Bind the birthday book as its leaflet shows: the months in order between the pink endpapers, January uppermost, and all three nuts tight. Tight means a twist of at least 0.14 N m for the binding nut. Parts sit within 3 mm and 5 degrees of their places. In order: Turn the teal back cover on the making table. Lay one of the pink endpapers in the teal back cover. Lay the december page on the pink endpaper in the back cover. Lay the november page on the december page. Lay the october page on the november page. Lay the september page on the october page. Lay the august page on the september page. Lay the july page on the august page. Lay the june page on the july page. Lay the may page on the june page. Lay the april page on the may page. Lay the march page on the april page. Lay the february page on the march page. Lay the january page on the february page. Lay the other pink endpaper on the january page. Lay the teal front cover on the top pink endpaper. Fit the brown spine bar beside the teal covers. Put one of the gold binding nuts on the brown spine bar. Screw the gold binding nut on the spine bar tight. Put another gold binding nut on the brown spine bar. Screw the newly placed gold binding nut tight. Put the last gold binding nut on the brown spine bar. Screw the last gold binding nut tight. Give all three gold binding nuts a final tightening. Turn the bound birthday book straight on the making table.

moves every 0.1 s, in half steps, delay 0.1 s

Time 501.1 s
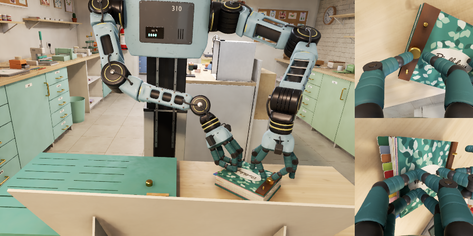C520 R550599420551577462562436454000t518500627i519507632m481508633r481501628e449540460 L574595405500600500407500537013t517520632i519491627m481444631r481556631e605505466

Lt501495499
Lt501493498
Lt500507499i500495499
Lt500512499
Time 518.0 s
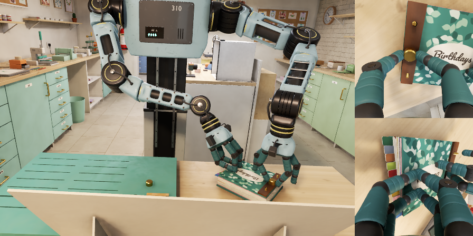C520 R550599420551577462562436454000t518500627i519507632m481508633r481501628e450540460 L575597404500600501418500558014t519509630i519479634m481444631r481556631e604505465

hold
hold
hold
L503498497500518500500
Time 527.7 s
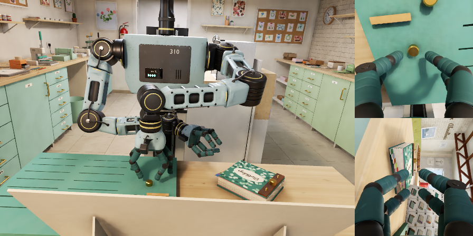C520 R537594440573512433510401493013t518486631i519515631m481515631r481486631e420586474 L485597403500600501400500509032t519524631i519476631m481444631r481556631e556538432

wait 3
L503500501
hold
hold
L501498502
R501500502
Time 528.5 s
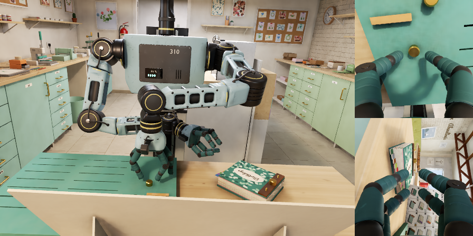C520 R537594440573512433510401493013t518486631i519515631m481515631r481486631e420586474 L485597403500600501400500509032t519524631i519476631m481444631r481556631e556538432

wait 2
L501502502
R501498502 L501504502
L501508504
L501510502
L499512503
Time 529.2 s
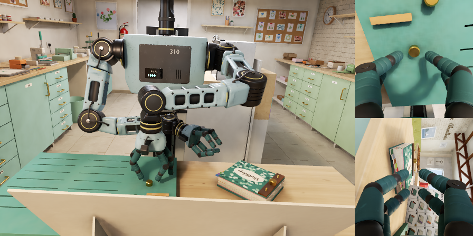C520 R537594440573512433510401493013t518486631i519515631m481515631r481486631e420586474 L485598403500600501400500509032t519524631i519476631m481444631r481556631e556538432

L499512503
L499510503
L499508503
L499506503
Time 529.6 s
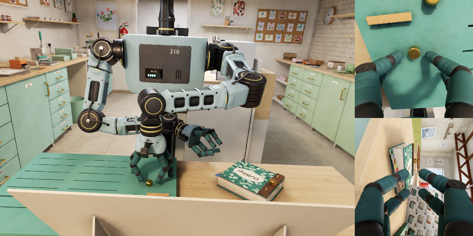C520 R537594440573512433510401493013t518486631i519515631m481515631r481486631e420586474 L485600403500600501400500509032t519524631i519476631m481444631r481556631e556539432

L499504504
hold
hold
L501500502
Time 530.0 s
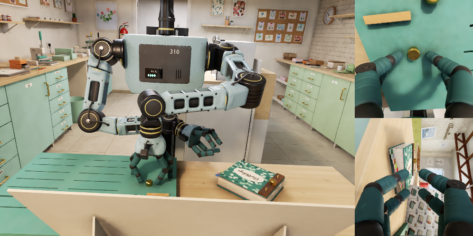C520 R537594440573512433510401493013t518486631i519515631m481515631r481486631e420586474 L485601404500600501400500509032t519524631i519476631m481444631r481556631e556539433

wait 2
Lt500496500i500503500
hold
Lt500496500
Lt500496500i500503500
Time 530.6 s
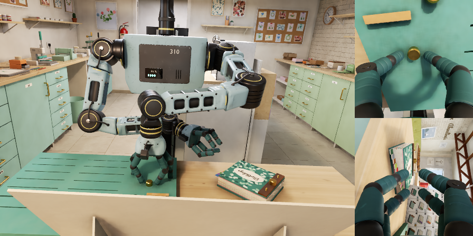C520 R537594440573512433510401493013t518486631i519515631m481515631r481486631e420586474 L485601404500600501400500509028t519522631i519478631m481444631r481556631e556540433

Lt500496500i500503500
Lt500496500i500503500
Li500503500
Li500503500
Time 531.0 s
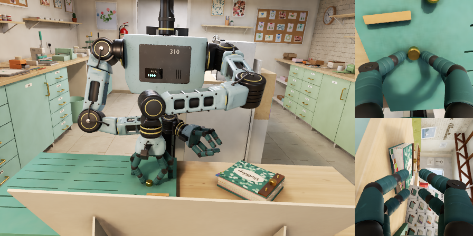C520 R537594440573512433510401493013t518486631i519515631m481515631r481486631e420586474 L485601404500600501400500509021t519517631i519481631m481444631r481556631e556540433

Lt500499500i500503500
Lt500498500i500504499
Lt500497500i500505499
Lt500497499
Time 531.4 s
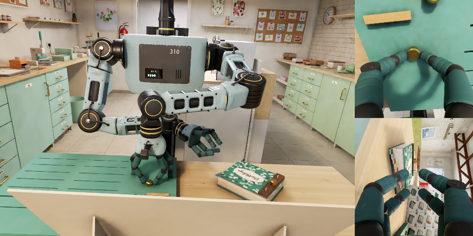C520 R537594440573512433510401493013t518486631i519515631m481515631r481486631e420586474 L485601404500600501400500509017t519516631i519483632m481444631r481556631e556540433

Lt500496499
Lt500496498i500505498
L501496502
L500494500
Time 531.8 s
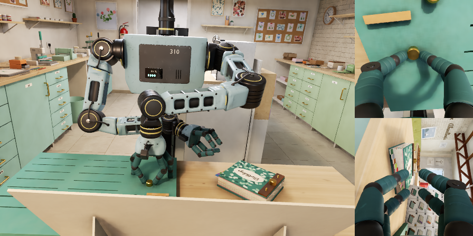C520 R537594440573512433510401493013t518486631i519515631m481515631r481486631e420586474 L485601404500600501400500509016t519515631i519483632m481444631r481556631e556540433

L500488500
L500482500
L501478502
L501476502
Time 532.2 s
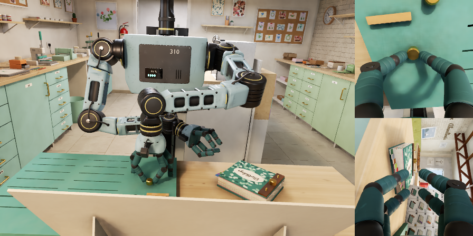C520 R537594440573512433510401493013t518486631i519515631m481515631r481486631e420586474 L485599404500600501400500509016t519515631i519483631m481444631r481556631e556539432

L501480504
hold
hold
hold
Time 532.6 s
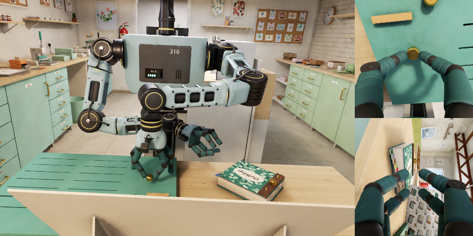C520 R537594440573512433510401493013t518486631i519515631m481515631r481486631e420586474 L485597404500600501400500509016t519515631i519483631m481444631r481556631e557538432

hold
L504492499
L511484496500498500500
L519474494
L529468491500494500500
L540462488500486500500
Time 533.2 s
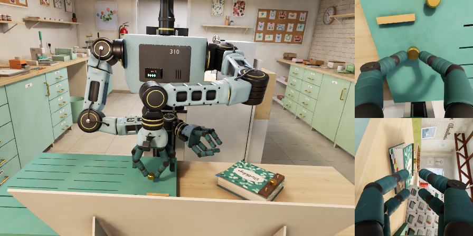C520 R537594440573512433510401493013t518486631i519515631m481515631r481486631e420586474 L487595403500600501400500509016t519515631i519483631m481444631r481556631e558537432

L552458486500474500500
L564460482500460500500
L570464482500446500500
L578476482502432499500
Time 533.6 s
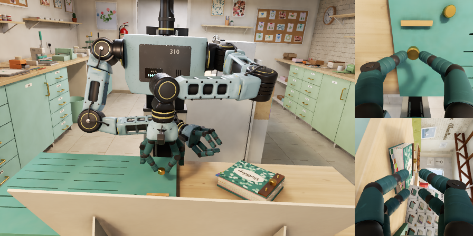C520 R537594440573512433510401493013t518486631i519515631m481515631r481486631e420586474 L495588401499600500400499496016t519515631i519483631m481444631r481556631e564534433

L581484485502420499500
L584490486502408499500
L582492489499400498500
L584492488499392498500
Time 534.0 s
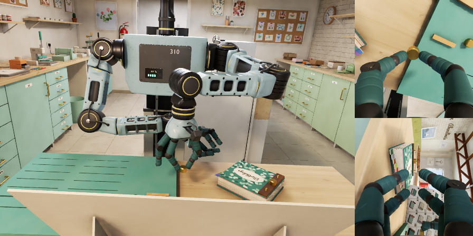C520 R537594440573512433510401493013t518486631i519515631m481515631r481486631e420586474 L508585398499600501411499455016t519515631i519483631m481444631r481556631e575533436

L585492490499384498500
L586492488502378499500
L584494488502372499500
L584494486502368499500
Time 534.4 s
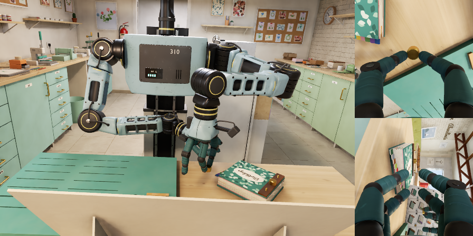C520 R537594440573512433510401493013t518486631i519515631m481515631r481486631e420586474 L522584395499600500456499410016t519515631i519483631m481444631r481556631e584533441

L581496485499366498500
L582494487499366498500
L583494491499364498500
L585494497500366500500
